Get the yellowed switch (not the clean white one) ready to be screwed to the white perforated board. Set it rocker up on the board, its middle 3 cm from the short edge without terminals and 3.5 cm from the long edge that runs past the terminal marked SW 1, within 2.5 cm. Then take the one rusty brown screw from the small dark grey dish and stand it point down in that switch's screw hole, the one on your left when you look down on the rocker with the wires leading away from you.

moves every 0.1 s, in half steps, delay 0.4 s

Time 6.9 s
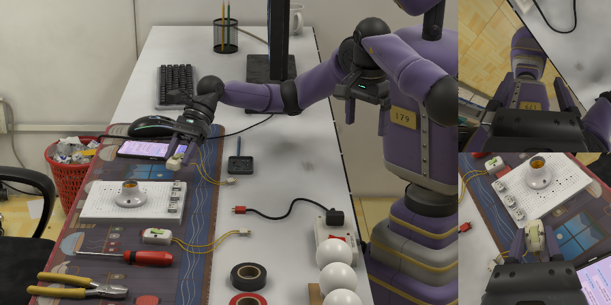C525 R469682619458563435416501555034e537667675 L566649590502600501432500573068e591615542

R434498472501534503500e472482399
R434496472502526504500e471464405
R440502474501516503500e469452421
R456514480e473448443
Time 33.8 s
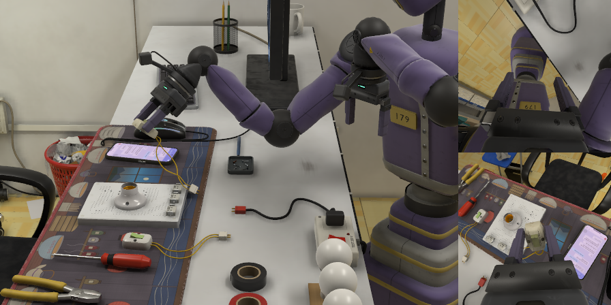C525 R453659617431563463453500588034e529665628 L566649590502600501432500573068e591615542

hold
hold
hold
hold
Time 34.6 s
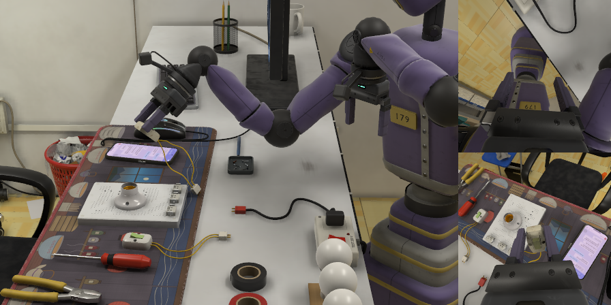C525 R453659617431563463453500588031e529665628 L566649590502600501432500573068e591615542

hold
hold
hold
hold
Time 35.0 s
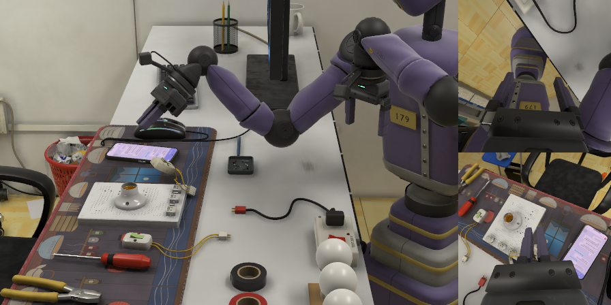C525 R453659617431563463453500588000e529665628 L566649590502600501432500573068e591615542

R507510505500500500540
R512524508500498500540
R515540513500496500540
R519556515501496498500
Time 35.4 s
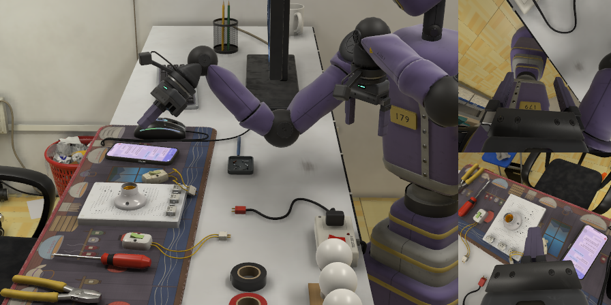C525 R453659617431563463453500588000e529665628 L566649590502600501432500573068e591615542

R522564517501496498500
R520566516
R514564512501498498500
R505560506501498498500
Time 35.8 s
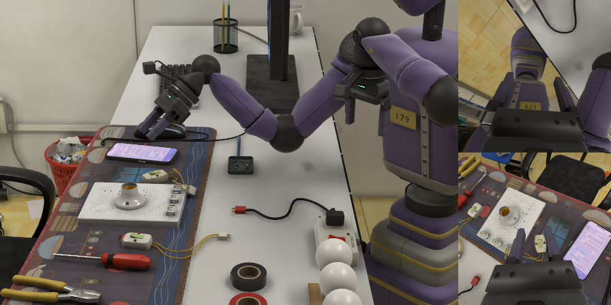C525 R456669620433563462451500587043e533671630 L566649590502600501432500573068e591615542

R498550499
R495540497
R497530498
R499522497
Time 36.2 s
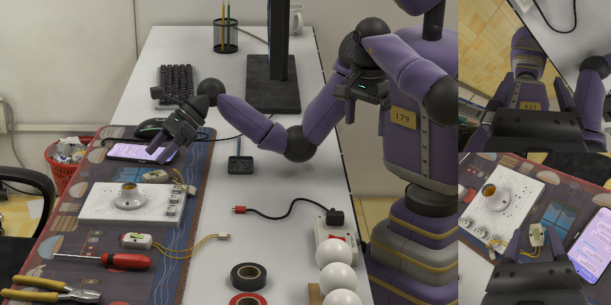C525 R458682622434564461449500586043e539676632 L566649590502600501432500573068e591615542

R501510498
hold
hold
R503498499500500500460
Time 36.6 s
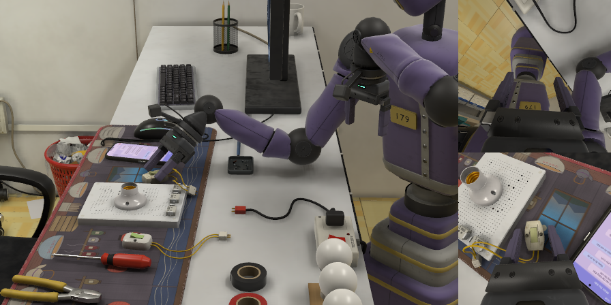C525 R457691621434564461449500586043e541678632 L566649590502600501432500573068e591615542

R503498499500500500460
R503496499500500500460
R503496499500500500464
R502494501
R502484501e493496507
R503470499
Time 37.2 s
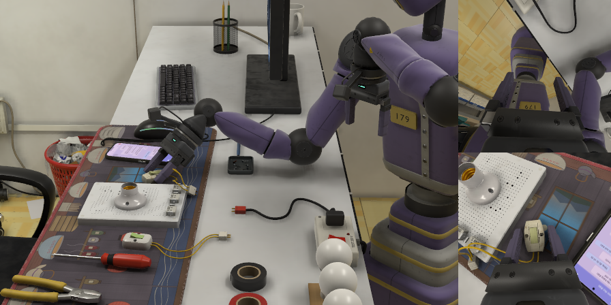C525 R457692621434564461449500586036e541678632 L566649590502600501432500573068e591615542

R496458495
R486454485
R469470474501502503500
R456488465501506503500
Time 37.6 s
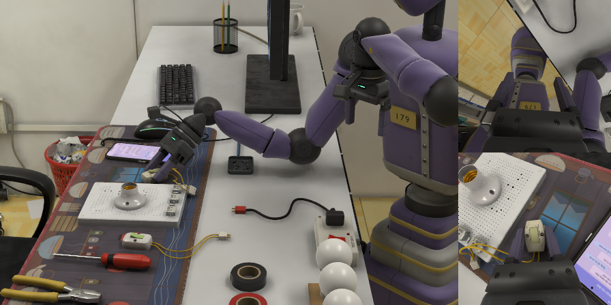C525 R457689621434564461449500586034e540678633 L566649590502600501432500573068e591615542

R454496461500508500500
R455498460500508500500
R454496461499506502500
R454498461499506502500
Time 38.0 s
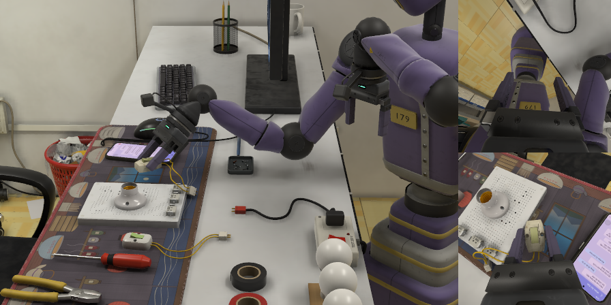C525 R453683618434564461449500586034e536673631 L566649590502600501432500573068e591615542

R462506467
R475514476
R489518488
R499516497
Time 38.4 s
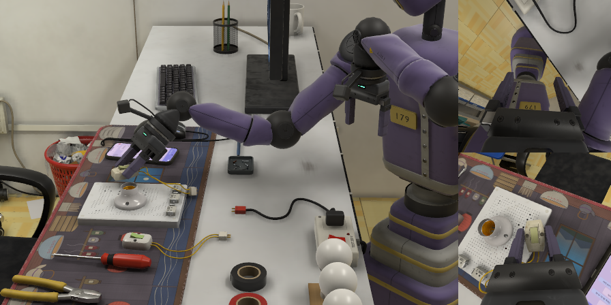C525 R440683608432564465454500589034e526661627 L566649590502600501432500573068e591615542

R507510500
hold
hold
hold
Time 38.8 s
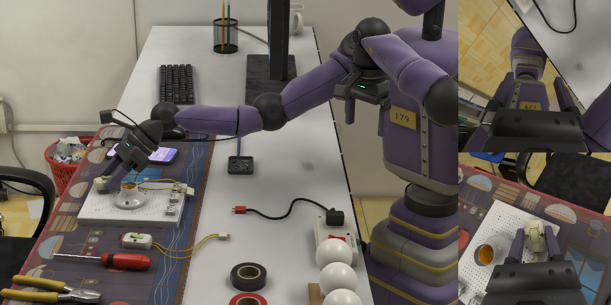C525 R434686604431564466456500590034e523654628 L566649590502600501432500573068e591615542

hold
hold
hold
hold
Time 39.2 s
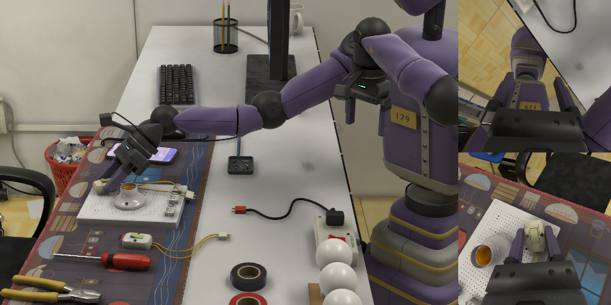C525 R434687604431564466456500590034e522654628 L566649590502600501432500573068e591615542

hold
hold
hold
hold
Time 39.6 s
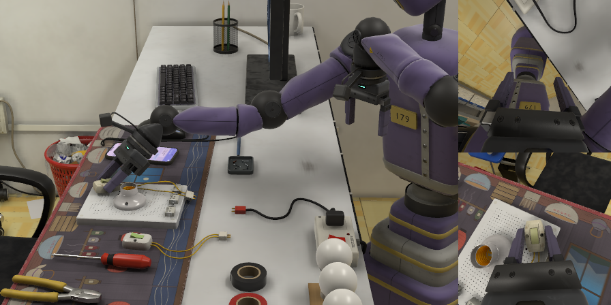C525 R434687604431564466456500590034e522654628 L566649590502600501432500573068e591615542

hold
hold
hold
hold
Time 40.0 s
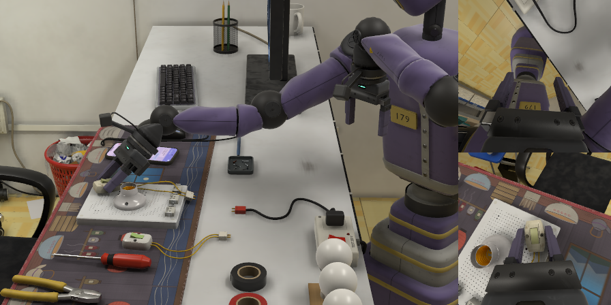C525 R434687604431564466456500590034e522654628 L566649590502600501432500573068e591615542

hold
R506496502
hold
hold
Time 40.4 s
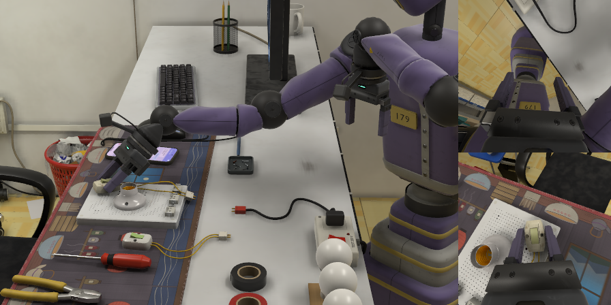C525 R434687604431564466456500590034e522654628 L566649590502600501432500573068e591615542

hold
hold
R507496500500500500515
R507496500500500500513
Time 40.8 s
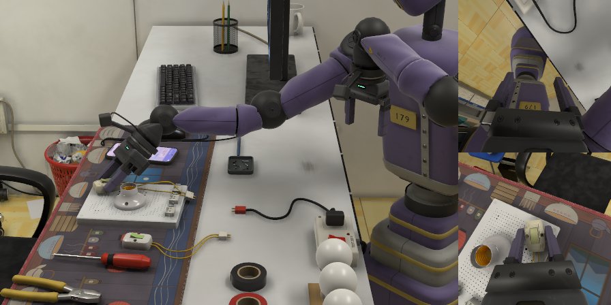C525 R433687604431564466456500590034e522654628 L566649590502600501432500573068e591615542

hold
hold
hold
hold
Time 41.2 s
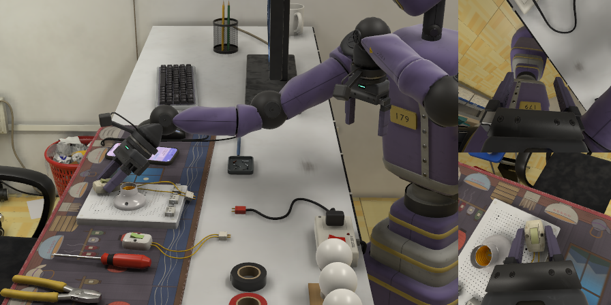C525 R433687603431564466455500590034e522654628 L566649590502600501432500573068e591615542

R511490502
R512476503
R519462508503498502500
R530452516511492502500
R543458522523478506500
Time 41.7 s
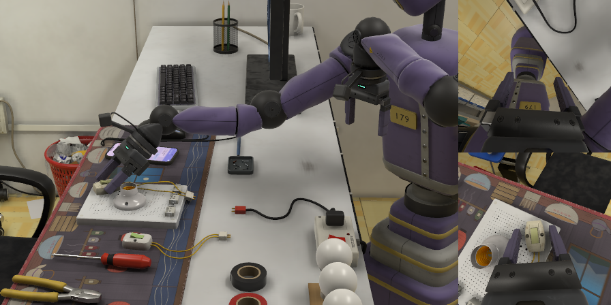C525 R433687603431564466455500590047e523655628 L566649590502600501432500573068e591615542

R551478528539462510500
R553492529550450512500
R550498527551444511500
R547500527551444511500
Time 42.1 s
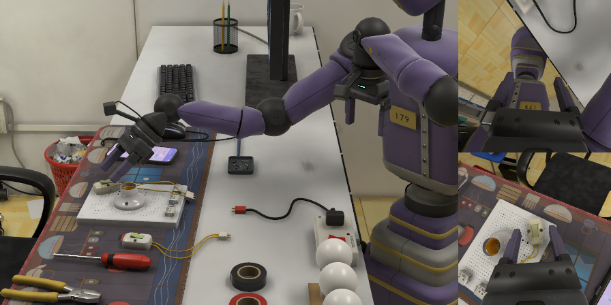C525 R438679606432565466451494587047e526660627 L566649590502600501432500573068e591615542

R544500525548442511500
R542500524546440510500
R542502524546440510500
R540502523544438510500e498502549
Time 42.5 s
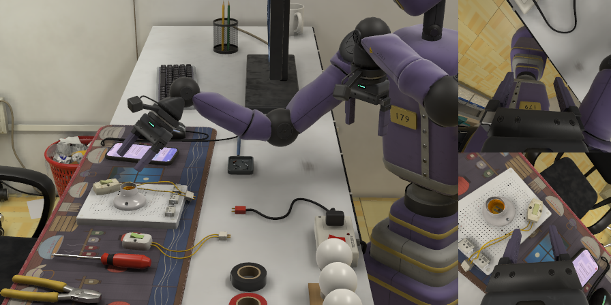C525 R448677611438571467428465560047e529666631 L566649590502600501432500573068e591615542

R539500522542436509500e495498550
R539500522540436508500
R539502522538436509500
R537502520538434509500
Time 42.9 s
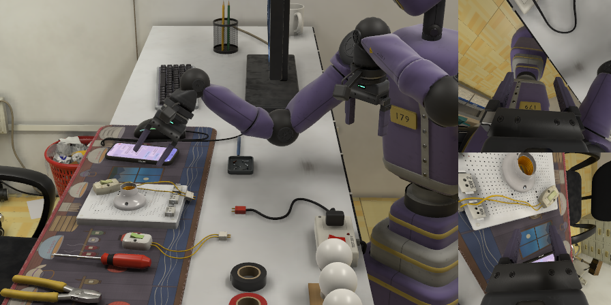C525 R457677617446578468417445508047e530670640 L566649590502600501432500573068e591615542

R537502520536432508500
R537502523533432508500
R537500523530430509500e499482550
R537500520529430508500e497472561
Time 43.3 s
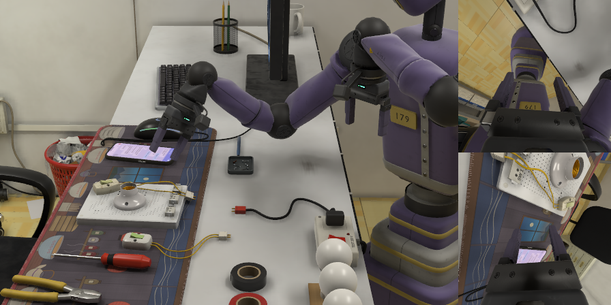C525 R466678622456585470435447446047e530670653 L566649590502600501432500573068e591615542

R539502522529430508500e498464564
R539504522527428506500e500464556
R539504522525428505500e504462551
R540502523521428505500
